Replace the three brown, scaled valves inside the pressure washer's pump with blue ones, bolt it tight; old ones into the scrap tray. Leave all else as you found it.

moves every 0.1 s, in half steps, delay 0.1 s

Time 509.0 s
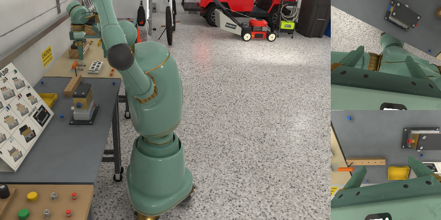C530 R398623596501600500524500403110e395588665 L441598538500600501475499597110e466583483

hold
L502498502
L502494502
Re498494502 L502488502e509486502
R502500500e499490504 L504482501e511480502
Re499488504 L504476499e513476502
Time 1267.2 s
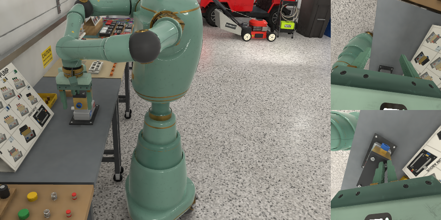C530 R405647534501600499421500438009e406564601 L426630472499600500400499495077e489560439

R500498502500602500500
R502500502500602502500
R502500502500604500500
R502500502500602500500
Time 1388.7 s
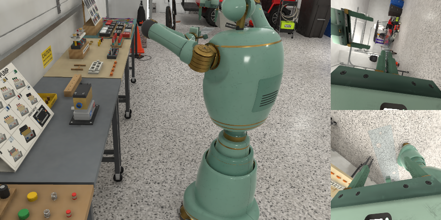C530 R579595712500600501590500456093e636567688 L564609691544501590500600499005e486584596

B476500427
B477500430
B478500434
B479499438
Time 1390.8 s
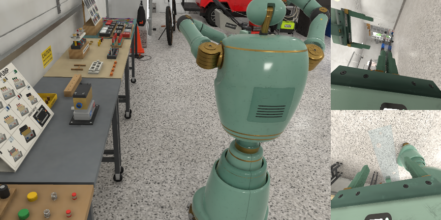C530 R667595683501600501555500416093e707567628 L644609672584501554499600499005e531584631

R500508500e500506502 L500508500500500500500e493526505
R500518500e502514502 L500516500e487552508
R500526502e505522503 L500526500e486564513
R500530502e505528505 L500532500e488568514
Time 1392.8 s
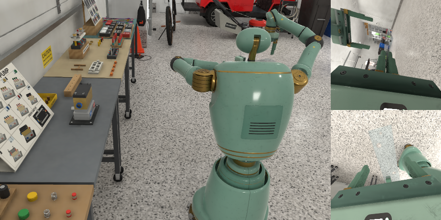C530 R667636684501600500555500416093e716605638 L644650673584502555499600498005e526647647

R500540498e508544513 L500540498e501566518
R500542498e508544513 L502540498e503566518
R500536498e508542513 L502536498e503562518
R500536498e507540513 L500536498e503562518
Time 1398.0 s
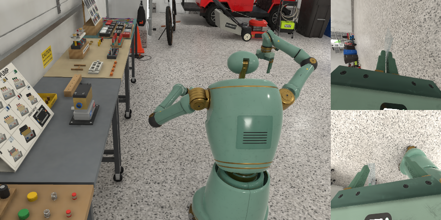C530 R667665683501600501555500416093e723640647 L573728686578554532449584481005e496725611

L439562467494504522500
L440560464494504522500
L440560462494506522500
L438560463494506522500
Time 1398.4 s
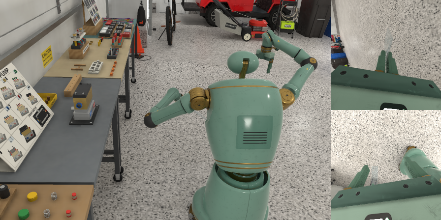C530 R667665683501600501555500416093e723640647 L559742679569568526435573479005e489720602

L438562465494506522500
L438562465494506522500
L438560465492506522500
L438558465492506522500
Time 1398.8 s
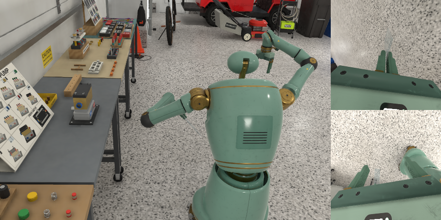C530 R667665683501600501555500416093e723640647 L545756671558579520423561480005e485714594

L438558463494506522500
L440560461494506522500e493490475
L438558463494506523500e496492478
L438556463494506523500
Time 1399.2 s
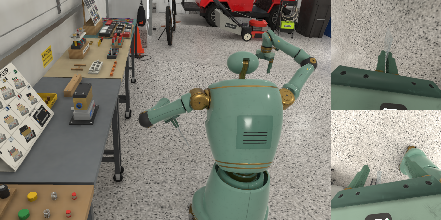C530 R667665683501600501555500416093e723640647 L532770663544589513414546481005e483711589

L438554461494504522500
L440556462494504522500
L440556462494506522500
L441554456492506522500
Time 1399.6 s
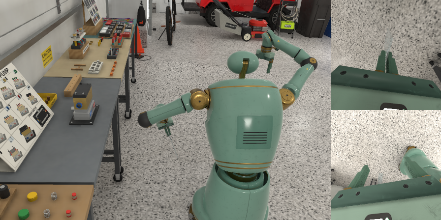C530 R667665683501600501555500416093e723640647 L518783655529595508406530483005e482708585

L440552452494504522500
L442552450496504523500
L443548448497504525500e504500477
L443546446497504525500
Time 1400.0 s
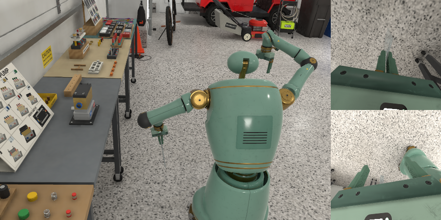C530 R667665683501600501555500416093e723640647 L505795645513599503402513485005e482707581

L446546443497502525500
L450546440497502525500
L452544438497502525500
L453544436496502523500
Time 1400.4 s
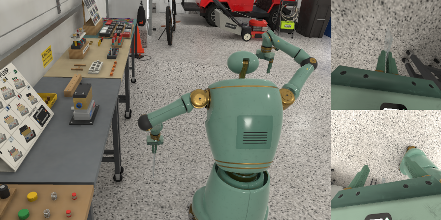C530 R667665683501600501555500416093e723640647 L493805632494600501401494487005e483707576

L451544434496502523500e514514467
L451542436497504525500
L450540438499504525500
L450540438499502525500
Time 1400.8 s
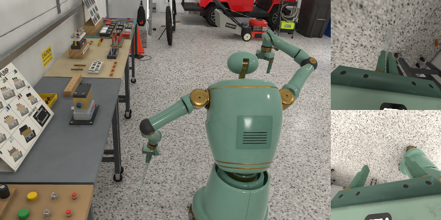C530 R667665683501600501555500416093e723640647 L482815618476597499403476490005e486710569

L452540438497502525500
L452540438497502525500
L450542438499502525500
L450544438499502527500
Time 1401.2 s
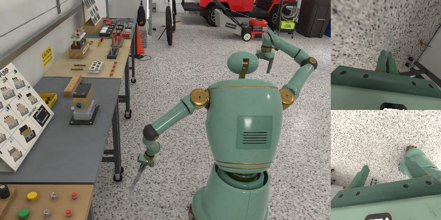C530 R667665683501600501555500416093e723640647 L471825605458591498409458493005e491715564

L448542441497502529500
L447540445498500531500
L448538449498498531500
L448534453498498531500
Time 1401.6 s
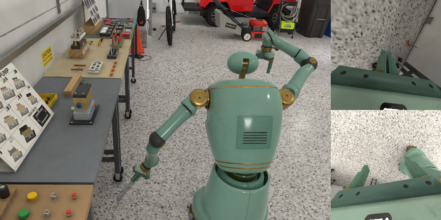C530 R667665683501600501555500416093e723640647 L459835592440580497421439494005e499725561

L458528461499500525500
L472518473499500516500
L485508487500500510500
L495502497
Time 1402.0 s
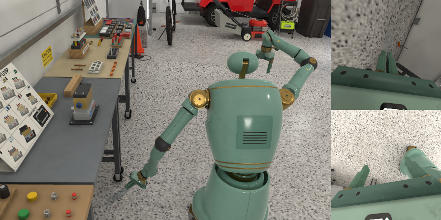C530 R667665683501600501555500416093e723640647 L451840584428569496431428495005e508734565

L500500500
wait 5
L500498502
hold
hold
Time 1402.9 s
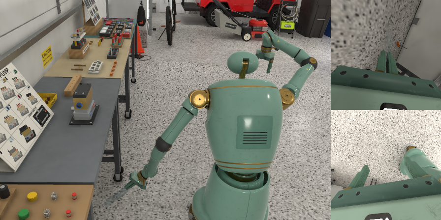C530 R667665683501600501555500416093e723640647 L451840584427568496432427495005e508735566

hold
Le513506495
Le528514489
Le534518485
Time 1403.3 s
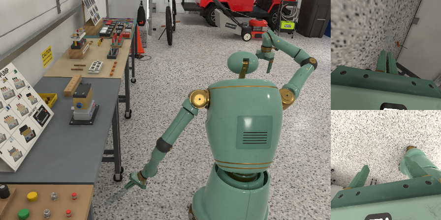C530 R667665683501600501555500416093e723640647 L451840585427568496432427495005e509736565

Le534518487
Le537518491
Le538520495
Le538520497
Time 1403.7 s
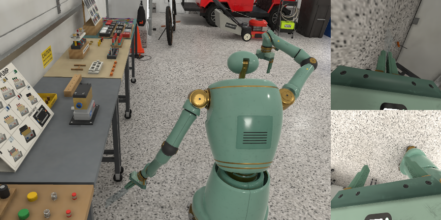C530 R667665683501600501555500416093e723640647 L451840584427568496432427495005e517739563

Le539520501
Le538520507
Le530516509
hold
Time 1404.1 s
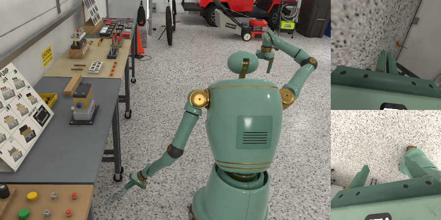C530 R667665683501600501555500416093e723640647 L451840584427568496432427495005e525744563

hold
hold
hold
B501504500
B503513500
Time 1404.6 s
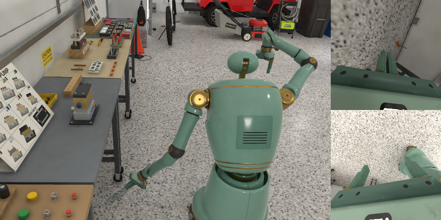C530 R667665683501600501555500416093e723640647 L451840584427568496432427495005e527744564

B505526500
B508538500
B510547500
B511554500
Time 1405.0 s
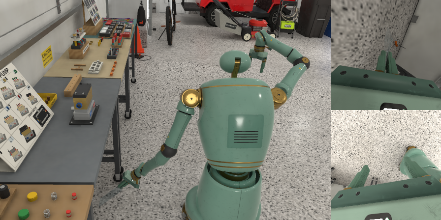C530 R654665684501600501555500416093e712640649 L437840586427568496432427495005e516744565

B512558501
B513560501
B513558500
B511553500
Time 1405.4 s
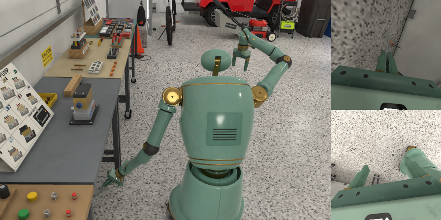C530 R627665688501600501555500416093e687640652 L411840590427568496432427495005e491744569

B509546501
B507536500
B505523500
B503510500
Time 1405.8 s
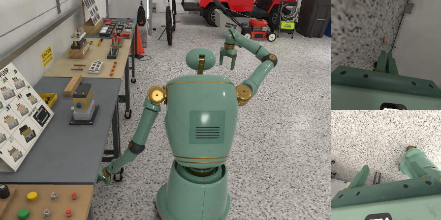C530 R609665691501600501555500416093e666640655 L393841592427568496432427495005e471744571

hold
hold
hold
hold
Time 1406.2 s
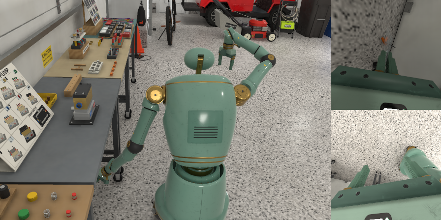C530 R608665691501600501555500416093e664640656 L392840593427568496432427495005e468744572

B500501500
B500502500
L500500500 B501504500
B501506500
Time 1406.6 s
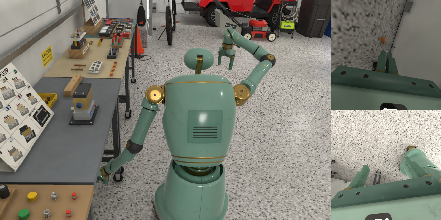C530 R607665691501600501555500416093e663640656 L391840593427568496432427495005e467744572

B501508500
B501509500
B501510500
B502512500
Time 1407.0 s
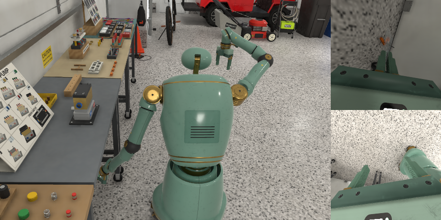C530 R603665692501600501555500416093e660640656 L387840593427568496432427495005e464744572

B502514500
B502514500
B502515500
B502516500
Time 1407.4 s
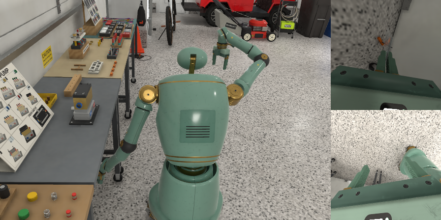C530 R597665692501600501555500416093e654640657 L381840593427568496432427495005e458744573

B502516500
B502516500
B502515500
B502515500
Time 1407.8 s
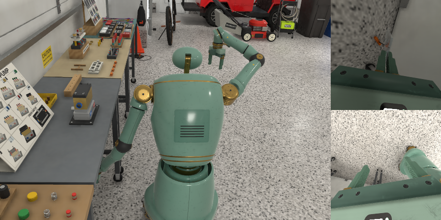C530 R590665692501600501555500416093e647640657 L374840594427568496432427495005e451744573

B502515500
B502514500
B502513500
B502512500
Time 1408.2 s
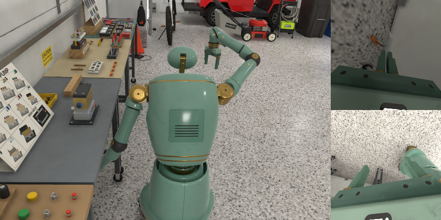C530 R584665693501600501555500416093e641640657 L368840594427568496432427495005e445744573

B502510500
B501508500
B501507500
B501506500
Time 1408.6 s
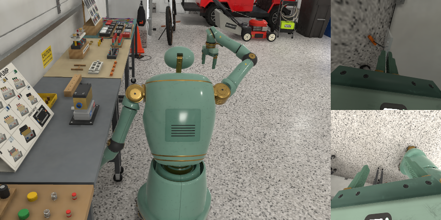C530 R580665693501600501555500416093e636640658 L364840595427568496432427495005e440744574

B500504500
hold
hold
hold
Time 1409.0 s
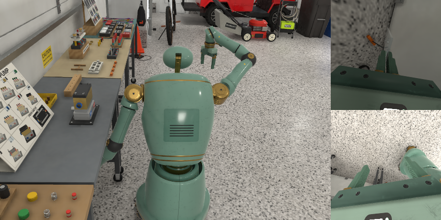C530 R578665693501600501555500416093e634640658 L362840595427568496432427495005e438744574

hold
L499492504
L498486511
L495488515500498502500
L494492520
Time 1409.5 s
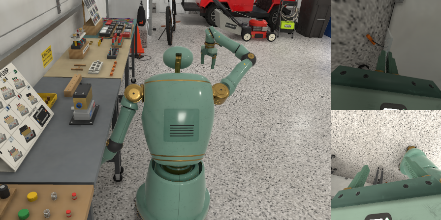C530 R578665693501600501555500416093e634640658 L362839596427568496432427495005e439744573

L496496523
L498496523
L499498525
L499498529
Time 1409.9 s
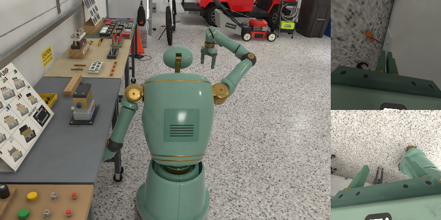C530 R578665693501600501555500416093e634640658 L361838600427568495432426494005e438745575

L499498525
L497498517
L500500508
L501500506
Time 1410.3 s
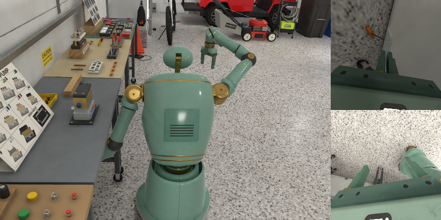C530 R578665693501600501555500416093e634640658 L361838606427568495432426494005e438746578

hold
hold
hold
L500500500
L500502498
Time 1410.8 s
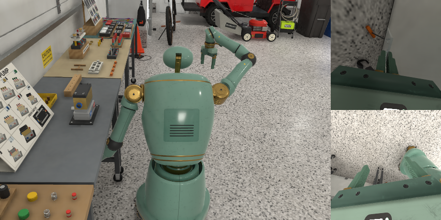C530 R578665693501600501555500416093e634640658 L361838606427568495432427494005e438746579

L498504498
L498504500
L500506500
L500506500
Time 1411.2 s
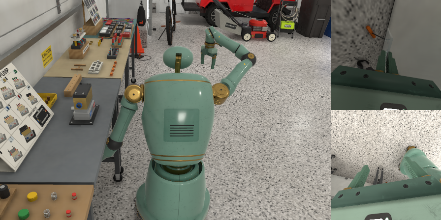C530 R578665693501600501555500416093e634640658 L361839606427568495432426494005e437746580

L500506500
L502504500
L502504498
L502504498
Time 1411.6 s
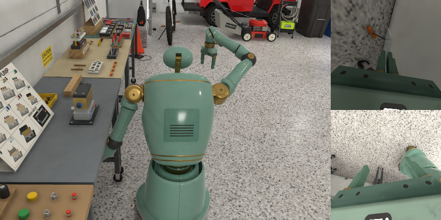C530 R578665693501600501555500416093e634640658 L361841606427568495432427494005e437746582

L500504500
L500504500
L500504500
L500504500
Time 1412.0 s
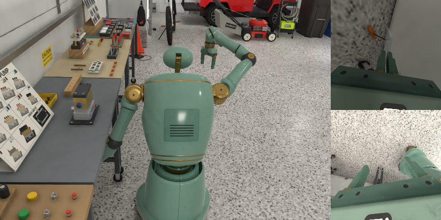C530 R578665693501600501555500416093e634640658 L361842606427568495432426494005e436747584

L500504500
L500504500
L500504500
L500502500
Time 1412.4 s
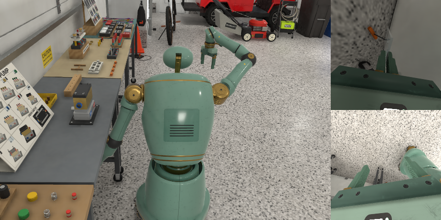C530 R578665693501600501555500416093e634640658 L361844606427568495432426494005e436747586

hold
hold
hold
L500500500
L498504500500502498500
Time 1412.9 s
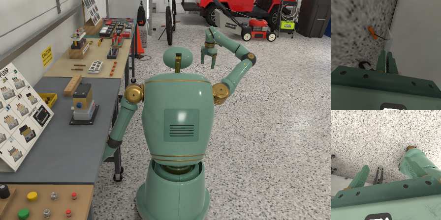C530 R578665693501600501555500416093e634640658 L361844606427568495432427494005e436747586

L496506503499502494500
L494506501499500492500
L492506500500500492500
L490504500500500492500
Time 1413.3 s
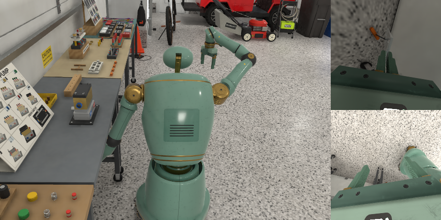C530 R578665693501600501555500416093e634640658 L360845606430571495429430495005e434747588

L490502500500500492500
L492502500500500492500
L494500499500500492500
L492498500500500492500
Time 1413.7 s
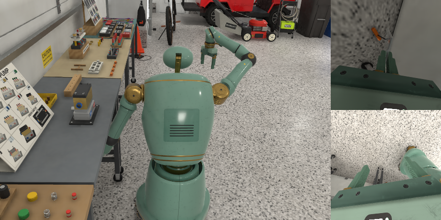C530 R578665693501600501555500416093e634640658 L358846606435576496425435495005e431745590

L494498499500500492500
L494500501501500494500
Le484492501
L498498498
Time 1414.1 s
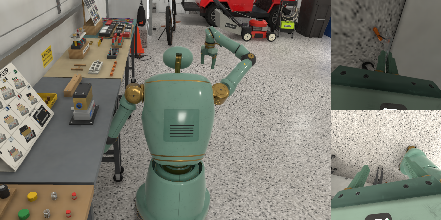C530 R578665693501600501555500416093e634640658 L357846607439579496421439495005e428744590

hold
hold
L500500500500500500500
hold
